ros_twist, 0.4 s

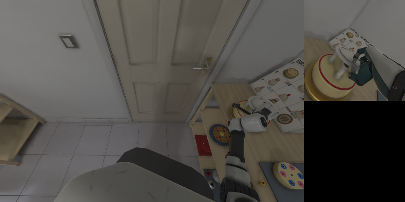R 596 -424 137, 46 -35 -81, 66 -48 58, 5, tips 19 32 106, 23 60 110, 6 45 63, -10 43 56, -22 42 51. Base. Camera 60 23 695, 55 22 -80, 37 -93 0

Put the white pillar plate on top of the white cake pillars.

twist: {linear: {x: 0.002, y: -0.001, z: -0.022}, angular: {x: 0.00, y: 0.00, z: 0.00}}
gripper: {position: 0.000}
thumb: {thumb_x: 0.000, thumb_y: 0.000, thumb_z: 0.000}
index: {index_x: 0.000, index_y: 0.000, index_z: 0.000}
middle: {middle_x: 0.000, middle_y: 0.000, middle_z: 0.000}
ring: {ring_x: 0.000, ring_y: 0.000, ring_z: 0.000}
little: {little_x: 0.000, little_y: 0.000, little_z: 0.000}
cmd_vel: {linear: {x: 0.000, y: 0.000}, angular: {z: 0.000}}
